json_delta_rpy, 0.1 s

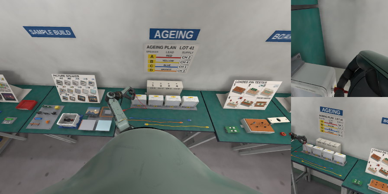R 661 87 911, -3 -81 -59, 100 -6 4, 0, tips 23 42 128, 25 64 132, 9 54 75, -13 51 67. Base. Camera 102 -1 1676, 58 -1 -81, -2 -100 0

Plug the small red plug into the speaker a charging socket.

{"arm": {"position": {"x": 0.0, "y": -0.2, "z": 0.9}}}
